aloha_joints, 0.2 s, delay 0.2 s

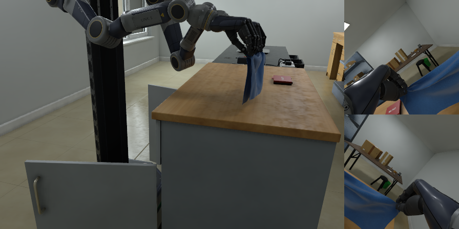R joints -22 68 -21 37 37 -35 -18, 704 214 1033, 37 37 -85, 60 60 53, 0, tips 15 38 126, 22 49 125, 3 48 125, -13 47 121, -28 49 109. L joints 34 27 -31 108 -30 -77 38, 548 394 1011, 37 37 -85, -60 -60 -52, 0, tips 15 -39 125, 22 -52 126, 4 -51 125, -13 -47 122, -27 -49 109. Torso joints 579. Camera 1360 -384 1151, -83 43 -35, 46 89 1
[0.596, 0.463, -0.545, 1.884, -0.531, -1.348, 0.659, 0.00, 0.015, -0.039, 0.125, 0.022, -0.052, 0.126, 0.004, -0.051, 0.125, -0.013, -0.047, 0.122, -0.027, -0.049, 0.109, -0.386, 1.181, -0.368, 0.644, 0.644, -0.607, -0.316, 0.00, 0.015, 0.038, 0.126, 0.022, 0.049, 0.125, 0.003, 0.048, 0.125, -0.013, 0.047, 0.121, -0.028, 0.049, 0.109, 0.579]

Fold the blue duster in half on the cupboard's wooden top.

[0.583, 0.391, -0.566, 1.945, -0.581, -1.365, 0.671, 0.00, 0.016, -0.051, 0.122, 0.021, -0.044, 0.123, 0.004, -0.049, 0.125, -0.013, -0.047, 0.122, -0.027, -0.048, 0.109, -0.336, 1.085, -0.389, 0.812, 0.603, -0.673, -0.255, 0.00, 0.016, 0.051, 0.122, 0.020, 0.043, 0.123, 0.004, 0.046, 0.124, -0.013, 0.047, 0.121, -0.028, 0.049, 0.109, 0.579]
